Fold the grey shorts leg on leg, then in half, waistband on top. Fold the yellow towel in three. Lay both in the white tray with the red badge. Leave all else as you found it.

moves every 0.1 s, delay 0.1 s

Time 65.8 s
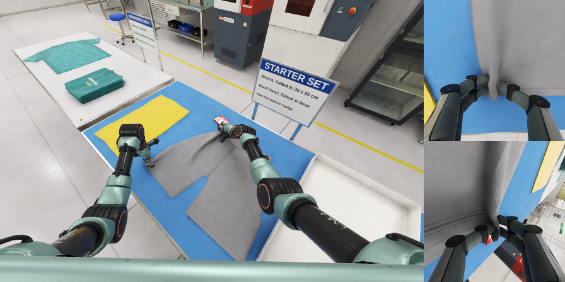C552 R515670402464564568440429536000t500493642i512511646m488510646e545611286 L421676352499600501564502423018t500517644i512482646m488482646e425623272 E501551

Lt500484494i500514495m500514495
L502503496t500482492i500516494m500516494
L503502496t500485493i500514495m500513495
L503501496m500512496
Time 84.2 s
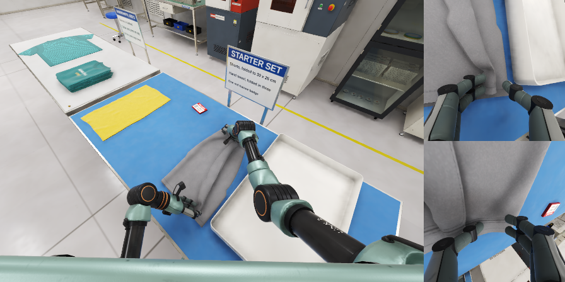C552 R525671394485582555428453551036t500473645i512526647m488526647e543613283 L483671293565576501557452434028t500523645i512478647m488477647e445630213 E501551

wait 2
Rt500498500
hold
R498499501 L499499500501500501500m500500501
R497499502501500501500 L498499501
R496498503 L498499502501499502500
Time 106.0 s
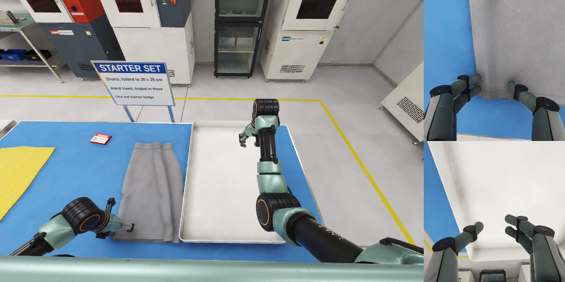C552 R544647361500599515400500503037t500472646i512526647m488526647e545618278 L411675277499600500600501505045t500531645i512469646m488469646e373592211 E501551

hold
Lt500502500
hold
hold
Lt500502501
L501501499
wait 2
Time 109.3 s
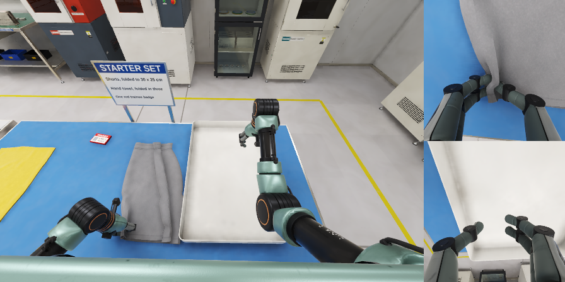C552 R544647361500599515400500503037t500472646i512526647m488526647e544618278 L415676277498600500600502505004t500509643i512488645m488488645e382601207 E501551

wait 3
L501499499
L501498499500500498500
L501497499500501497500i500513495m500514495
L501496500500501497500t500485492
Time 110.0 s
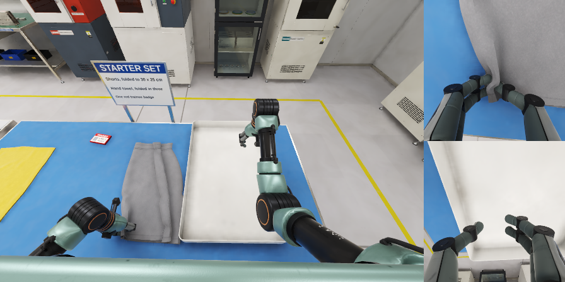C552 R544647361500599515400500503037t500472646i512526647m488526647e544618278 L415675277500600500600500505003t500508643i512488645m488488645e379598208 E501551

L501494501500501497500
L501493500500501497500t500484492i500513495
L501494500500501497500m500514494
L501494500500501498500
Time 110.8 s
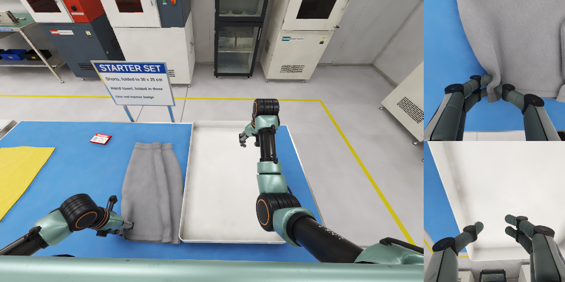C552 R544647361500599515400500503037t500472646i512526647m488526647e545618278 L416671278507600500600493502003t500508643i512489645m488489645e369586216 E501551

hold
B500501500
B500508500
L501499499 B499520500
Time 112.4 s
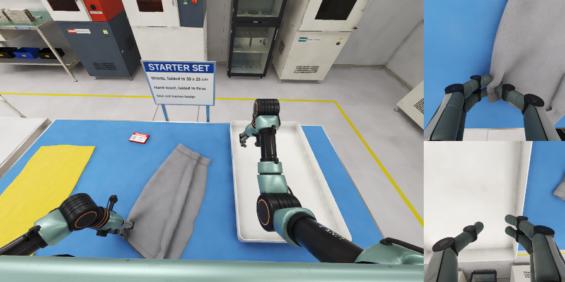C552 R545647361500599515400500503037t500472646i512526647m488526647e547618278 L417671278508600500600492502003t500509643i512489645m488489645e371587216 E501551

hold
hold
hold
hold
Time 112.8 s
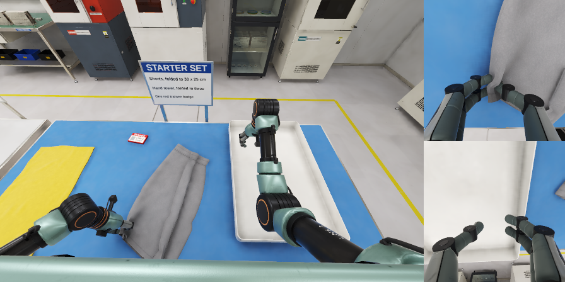C552 R544647361500599515400500503037t500472646i512526647m488526647e544618278 L416671278507600500600493502003t500509643i512489645m488489645e369587216 E501551

hold
hold
hold
hold
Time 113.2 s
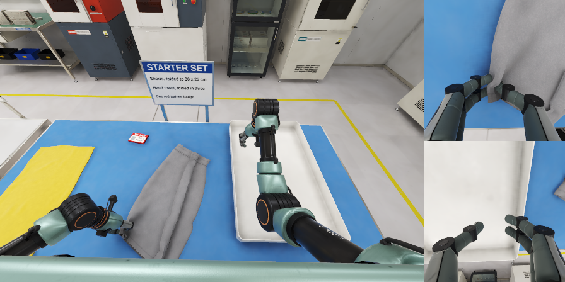C552 R544647361500599515400499503037t500472646i512526647m488526647e544618278 L416671278507600500600493502003t500509643i512489645m488489645e369587216 E501551

R500499499
hold
L500499500 B500500501
L501499501 B500499503
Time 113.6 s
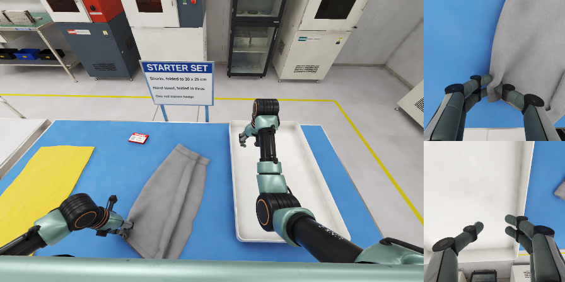C552 R544647361500599515400500503037t500472646i512526647m488526647e545618278 L416671278507600500600493502003t500509643i512489645m488489645e369587216 E501551

L502499502500501500500 B500499504
L502499502 B500498505
L501499503500501500500 B499498506
L501499504500502500500 B499498507
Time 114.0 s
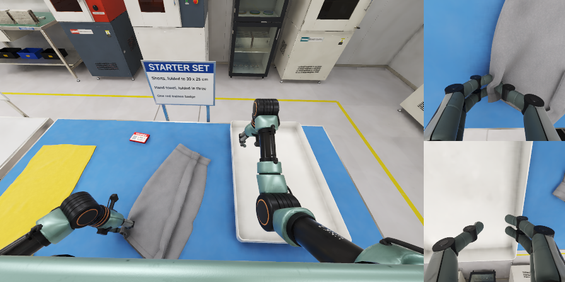C552 R544647361500599515400500503037t500472646i512526647m488526647e545618278 L416671279508600499600492500003t500509643i512489645m488489645e371590215 E501551

L502498505 B499498508
L502499505500502501500 B500497510
L502499506500502501500 B499496511
L503499507501503500500 B499496512
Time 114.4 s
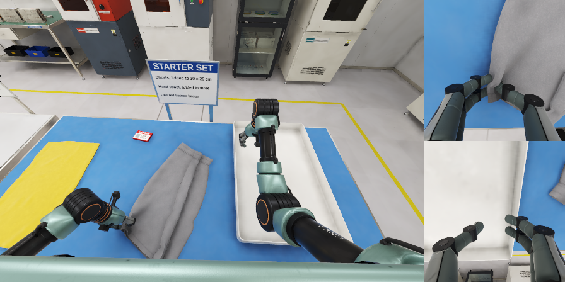C552 R544647361500599515400500503037t500472646i512526647m488526647e545618278 L417671282507600499600493498003t500509643i512489645m488489645e375597214 E501551

L503498508501503500500 B499496513
L503499508500503500500 B499496514
L503499509500503500500 B499495515
L503499509500503500500 B499495516
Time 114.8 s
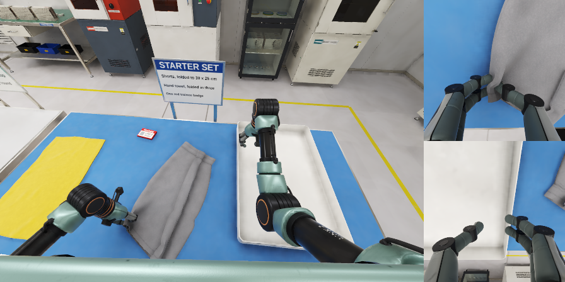C552 R544647361500599515400500503037t500472646i512526647m488526647e545618278 L418671286508600499599492493003t500509643i512489645m488489645e380604215 E501551

L504499510500503501500 B499495517
L505499510500503501500 B499495518
L505499511500504500500 B499494519
L505499511501504500500 B499494519
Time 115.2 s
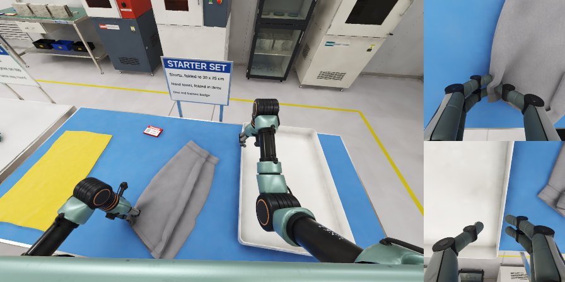C552 R544647361500599515400500503037t500472646i512526647m488526647e544618278 L419671291507600498599493488003t500509643i512489645m488489645e388612217 E501551

L505499512501504500500 B499494520
L505499512500504500500 B498494521
L506499513500505500500 B498493522
L507499512500505501500 B499493522
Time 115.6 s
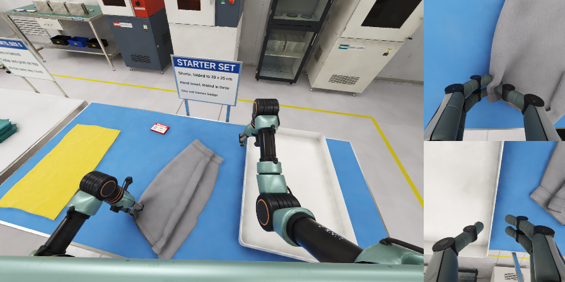C552 R544647360500599515400500503037t500472646i512526647m488526647e545618277 L421671296507600498598492481003t500509643i512489645m488489645e396619221 E501551

L507498512500504501500 B499493523
L507498514500504500500 B498493523
L507499514500505500500 B498493524
L508499513501505500500 B499492524
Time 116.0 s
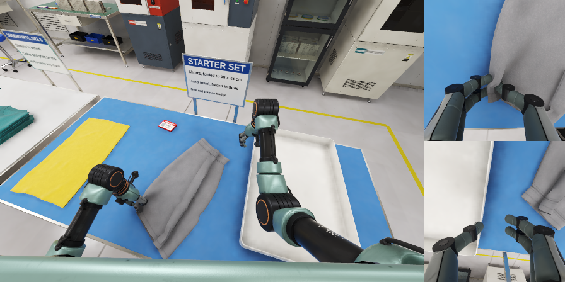C552 R544647360500599515400500503037t500472646i512526647m488526647e544618277 L424671303507600497596493474003t500509643i512489645m488489645e404625227 E501551

L508499513500505500500 B499492524
L509499514500505500500 B498492524
L509499514500505500500 B498493525
L509499512500505501500 B498493525
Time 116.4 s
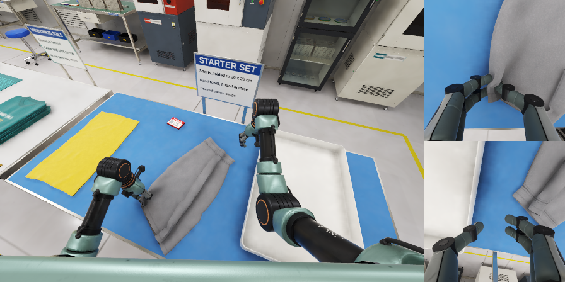C552 R544647360500599515400500503037t500472646i512526647m488526647e544618277 L427671308507600497594492468003t500509643i512489645m488489645e410628232 E501551

L509499513501505501500 B499493525
L509499513501505500500 B499492525
L510499513500505500500 B498492525
L511499513500505500500 B498492525
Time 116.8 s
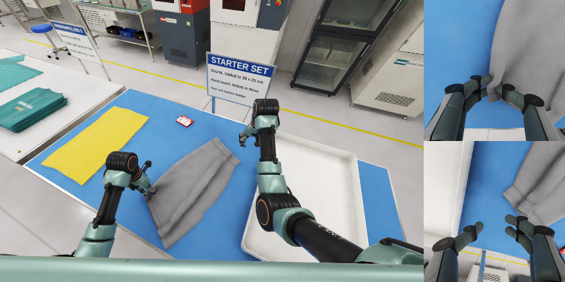C552 R544647360500599515400500503037t500472646i512526647m488526647e545618277 L431671314507600497592493461003t500509643i512489645m488489645e419631239 E501551

L511498512500505500500 B498492525
L510499511500504500500 B499492525
L510499512501504500500 B499493524
L510499512500505500500 B498493524
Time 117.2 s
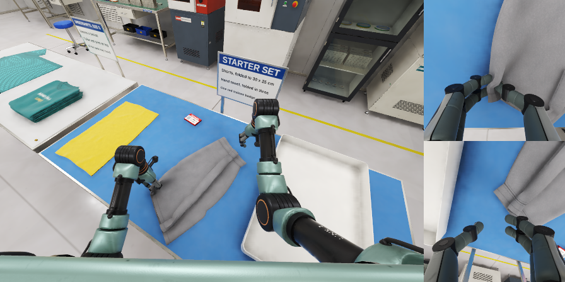C552 R544647360500599515400500503037t500472646i512526647m488526647e544618277 L436671320506600496589492455003t500509643i512489645m488489645e426632245 E501551

L510499511500505500500 B498493523
L511499509501504500500 B499493522
L511499509501504500500 B499493522
L511499510500505500500 B498493522
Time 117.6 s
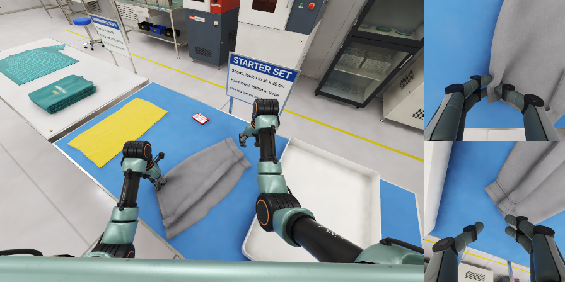C552 R544647360500599515400500503037t500472646i512526647m488526647e544618277 L441671325506600496585493448003t500509643i512489645m488489645e434632250 E501551

L510499510500504500500 B498494521
L510499509500504500500 B499494521
L510499508500504500500 B499494520
L509499507500504500500 B499494518
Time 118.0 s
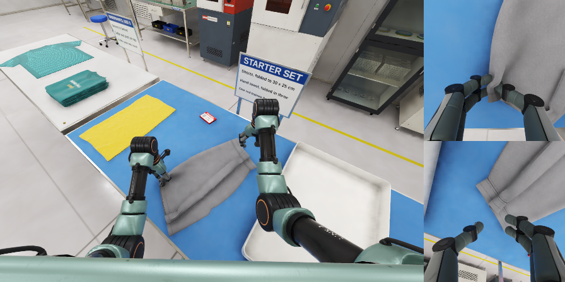C552 R544647360500599515400500503037t500472646i512526647m488526647e544618277 L445671329506600495582492443003t500509643i512489645m488489645e438631254 E501551

L509498507501503500500 B499494517
L508499506501503500500 B499495517
L509499506500503500500 B499495516
L508499506500503500500 B499495516
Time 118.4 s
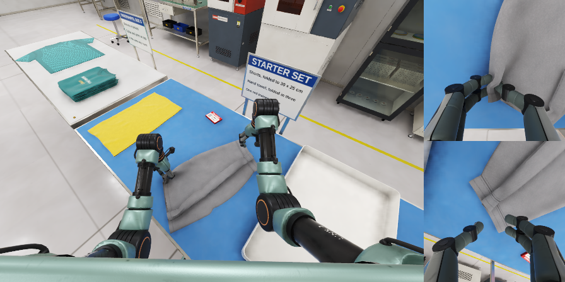C552 R544647360500599515400499503037t500472646i512526647m488526647e544618277 L448671332506600495579493439003t500509643i512489645m488489645e442630257 E501551

L507499505500503500500 B499496515
L507499504500503500500 B499496513
L506499504500503500500 B499496512
L506499503 B499497511
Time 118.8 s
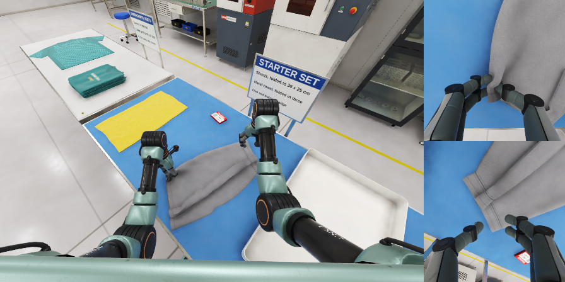C552 R544647360500599515400500503037t500472646i512526647m488526647e544618277 L452671335506600495575492435003t500509643i512489645m488489645e446629260 E501551

L506499503501502500500 B499497510
L505499503 B499497509
L504499502500501500500 B500498508
L503498502500501500500 B500498506
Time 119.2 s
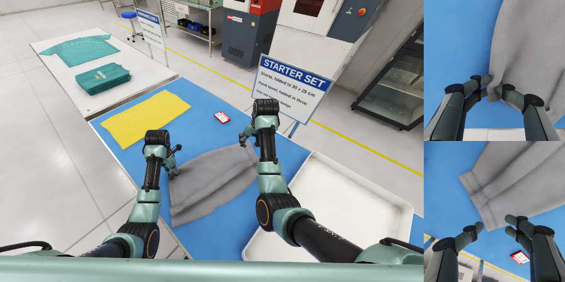C552 R544647360500599515400499503037t500472646i512526647m488526647e544618277 L454671336505600495574493433003t500509643i512489645m488489645e448628261 E501551

L502499501500501500500 B500498505
L502499500500501500500 B499499504
L502499500 B500499503
hold
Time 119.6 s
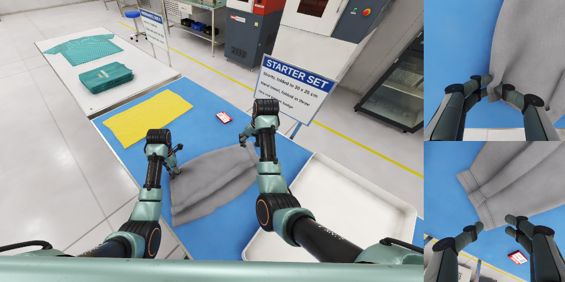C552 R544647360500599515400499503037t500472646i512526647m488526647e544618277 L455671337505600495573493432003t500509643i512489645m488489645e449628262 E501551

hold
hold
hold
hold
R500500500499504500500
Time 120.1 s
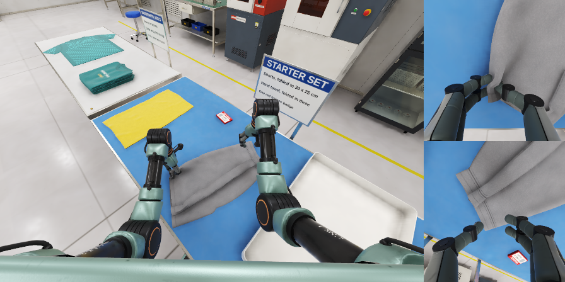C552 R544647360500599515400499503037t500472646i512526647m488526647e544618277 L455671337505600495573493432003t500509643i512489645m488489645e449628262 E501551

R500502502498508500500t500499500i500501500m500501500
R500504504498511501500
R500505505498513501500i500502500
R500505505498514501500i500501500m500501500
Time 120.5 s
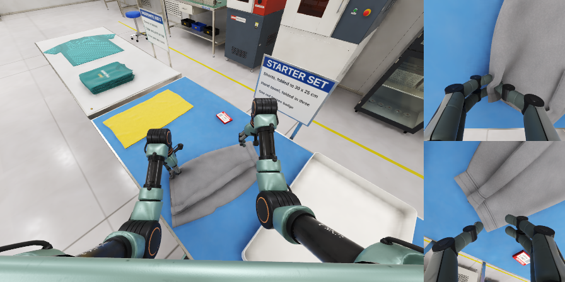C552 R544648361501599512401499513038t500472646i512527647m488527647e544617279 L455671337505600495573493432003t500509643i512489645m488489645e449628262 E501551

R500505505498515501500t500499500i500501500m500501500
R500506506497516501500
R500507506497517501500t500499500i500501500m500501500
R500507506498517502500t500499500m500501500
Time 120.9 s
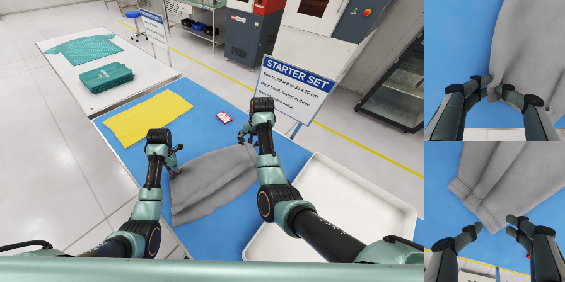C552 R544652365502600507408499538040t500471646i512528647m488528647e546613284 L455671337505600495573493432003t500509643i512489645m488489645e449628262 E501551

R500508506498517502500t500499500i500502500m500502500
R500508506498517501500t500499500i500501500m500501500
R500508506498517501500t500499500i500501500m500501500
R500509506498517501500t500499500i500501500m500501500
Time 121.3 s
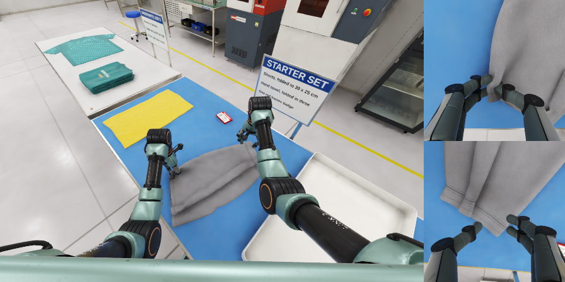C552 R543656368501600503421499561042t500470646i512529647m488529647e547610287 L455671337505600495573493432003t500509643i512489645m488489645e449628262 E501551

R501509506499517501500t500499500
R501509505499516501500t500499500i500501500m500501500
R501509505499515501500t500498500i500501500m500501500
R501508504500513500500t500499500i500501500m500501500
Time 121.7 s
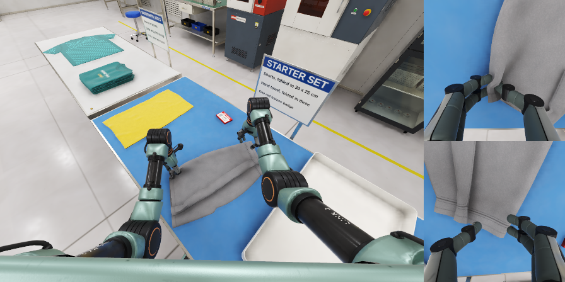C552 R544660370500600501436500577043t500469646i512530647m488530647e548607290 L455671337505600495573493432003t500509643i512489645m488489645e449628262 E501551

R500508503500512500500
R500508503500512501500
R500508503500511501500
R500507503501510500500
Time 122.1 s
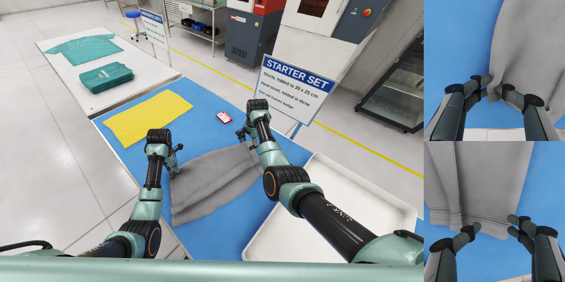C552 R544665372499600500454500589045t500468646i512530647m488530647e550604293 L455671337505600495573493432003t500509643i512489645m488489645e449628262 E501551

R501506502501508500500
R501506501501507500500
R500505501501506500500
R500504500501505500500
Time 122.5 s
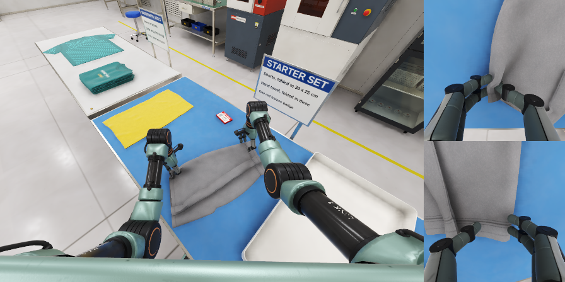C552 R544667374500600501464499593045t500468646i512530647m488530647e550603294 L455671337505600495573493432003t500509643i512489645m488489645e449628262 E501551

R500503500501504500500
R501502499501502500500
hold
hold
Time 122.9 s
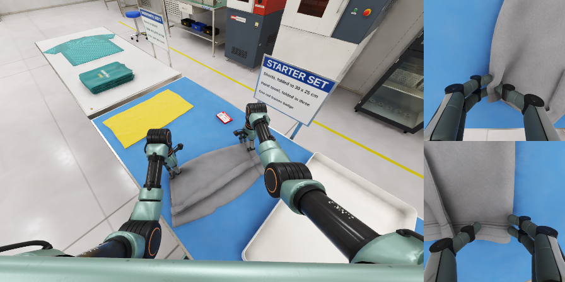C552 R544669374500600502470498595045t500468646i512530647m488530647e550603294 L455671337505600495573493432003t500509643i512489645m488489645e449628262 E501551

hold
R500500499
R499502499
R499504500
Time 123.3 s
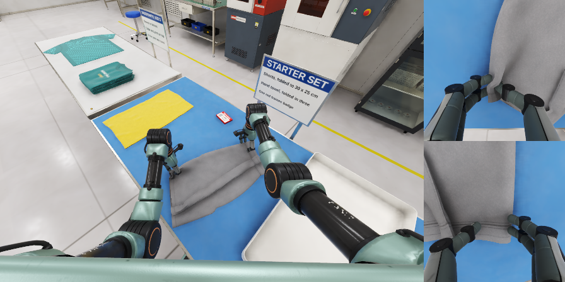C552 R544670374500600502470498595045t500468646i512530647m488530647e550603294 L455671337505600495573493432003t500509643i512489645m488489645e449628262 E501551

R500504500
R500503499500501501500
R500503499
R500503499500500500500
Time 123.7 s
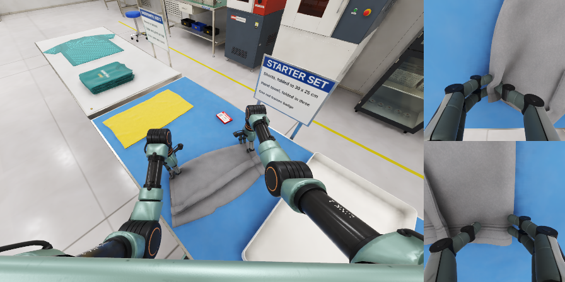C552 R544672375499600502470498595045t500468646i512530647m488530647e550602295 L455671337505600495573493432003t500509643i512489645m488489645e449628262 E501551

R500503499
R500503499
R500503498
R500502498
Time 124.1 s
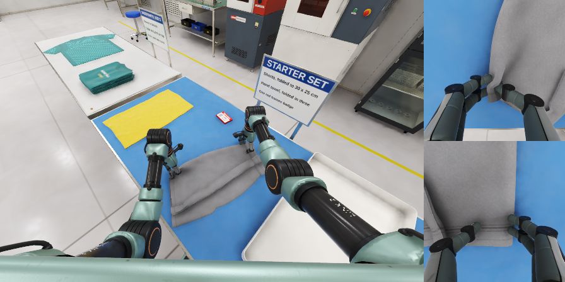C552 R544674375499600502470498595045t500468646i512530647m488531647e550601295 L455671337505600495573493432003t500509643i512489645m488489645e449628262 E501551

R500502498
R500503498
R500499499t500499500
R500498498m500501500
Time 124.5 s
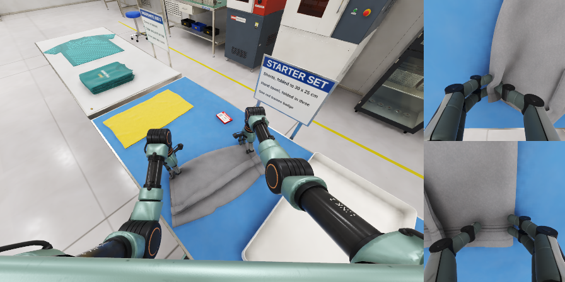C552 R544674375499600501470498595045t500468645i512530647m488530647e550601296 L455671337505600495573493432003t500509643i512489645m488489645e449628262 E501551

hold
hold
hold
hold
hold
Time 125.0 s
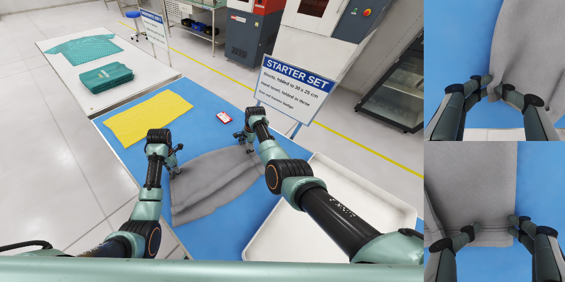C552 R544674375499600501470498595046t500468645i512530647m488531647e550601295 L455671337505600495573493432003t500509643i512489645m488489645e449628262 E501551

R500500499
R500501499
R500501498
R500501498
hold
R500502499t500501500i500498500m500498500
